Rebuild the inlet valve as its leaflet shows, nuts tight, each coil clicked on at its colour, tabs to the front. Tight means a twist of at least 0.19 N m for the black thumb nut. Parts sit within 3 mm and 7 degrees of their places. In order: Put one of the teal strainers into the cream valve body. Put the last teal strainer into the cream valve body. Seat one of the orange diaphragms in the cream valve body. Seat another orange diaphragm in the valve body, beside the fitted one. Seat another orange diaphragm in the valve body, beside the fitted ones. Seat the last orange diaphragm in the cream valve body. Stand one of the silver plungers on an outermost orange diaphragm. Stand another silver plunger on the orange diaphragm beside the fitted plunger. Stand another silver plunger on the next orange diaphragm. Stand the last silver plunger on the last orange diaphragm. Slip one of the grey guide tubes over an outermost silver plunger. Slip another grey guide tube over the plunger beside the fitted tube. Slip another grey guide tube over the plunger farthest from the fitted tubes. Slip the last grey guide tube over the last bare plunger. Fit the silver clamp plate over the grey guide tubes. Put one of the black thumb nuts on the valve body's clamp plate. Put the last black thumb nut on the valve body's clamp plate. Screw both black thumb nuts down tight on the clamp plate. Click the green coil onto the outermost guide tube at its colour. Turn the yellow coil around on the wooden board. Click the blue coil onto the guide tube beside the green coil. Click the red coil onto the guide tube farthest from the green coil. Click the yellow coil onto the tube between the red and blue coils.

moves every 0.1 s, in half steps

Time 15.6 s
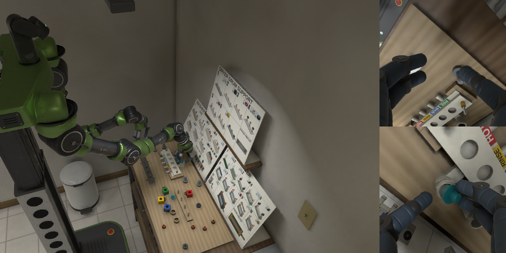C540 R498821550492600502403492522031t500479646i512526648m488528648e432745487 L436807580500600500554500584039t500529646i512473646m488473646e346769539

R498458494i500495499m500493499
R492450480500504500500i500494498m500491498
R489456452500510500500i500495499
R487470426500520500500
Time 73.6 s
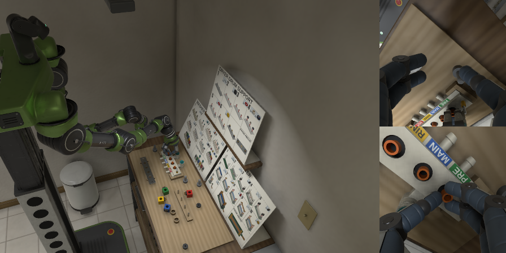C540 R477824566488599503405488529002t500491644i512511646m488509646e426739498 L436807580501600500554500584039t500529646i512473646m488473646e345769539

Rt500489501i500508500m500510500
Rt500488501i500508500m500510500
Rt500488502
Rt500489502i500502500m500503500
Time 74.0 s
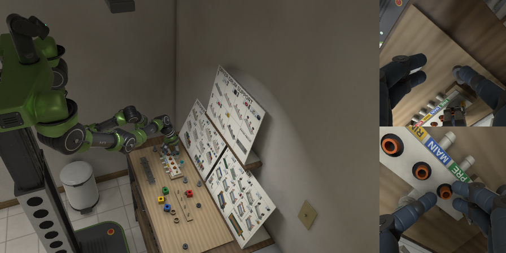C540 R477824566488599503405488529019t500484644i512519646m488519646e426739498 L435807580501600500554500584039t500529646i512473646m488473646e345769539

Rt500489502
R500502494t500490502
R498492492t500491502
R498480488t500493503
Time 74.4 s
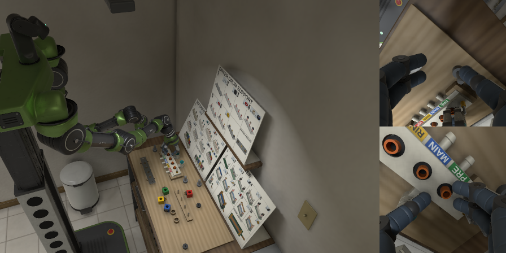C540 R477824566488599503405488529025t500477645i512519646m488519646e426739498 L435807580501600500554500584039t500529646i512473646m488473646e345769539

R502460476500496500500
R508446458500492500500t500503500i500496500m500497500
R513446432500488500500t500508499
R519454408500486500500t500509498i500497500
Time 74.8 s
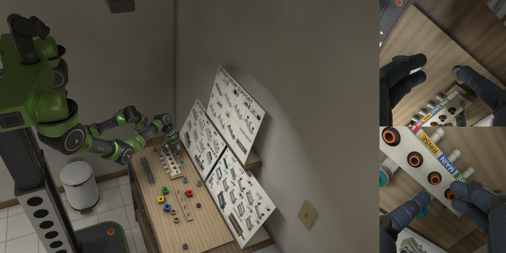C540 R479815558488599503404488525022t500478646i512516646m488517646e423747490 L436807580501600499554500584039t500529646i512473646m488473646e345769539

R527468388500484500500t500503499i500499500m500500501
R531480376500480500500t500504498i500497499m500497499
R532492370500478500500t500502500i500500501m500499500
R530498370500478500500t500503499i500498499m500498499
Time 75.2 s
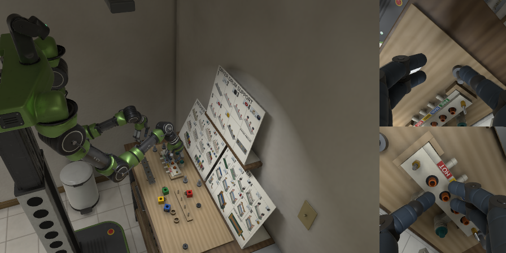C540 R484812537488599502402488513016t500483645i512515647m488516646e420758473 L436807580500600499554500584039t500529646i512473646m488473646e345769539

R530504370500480500500t500502500
R532506370500480500500t500500501i500501500m500500501
R532510368500478500500t500501500i500499500m500499500
R530514370500478500500t500502500m500498500
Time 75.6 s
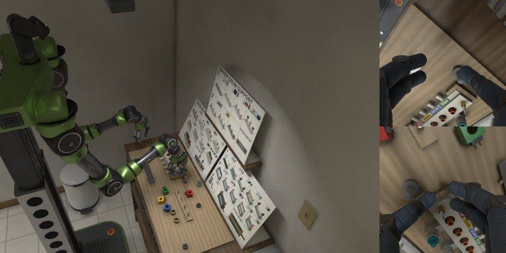C540 R490813514488599500401488500014t500484645i512514646m488515646e415764459 L436807580501600499554500584039t500529646i512473646m488473646e345769539

R525524382498482500500t500499500i500501500m500501500
R519530402498484500500t500499501i500502501
R511534438
R504532468
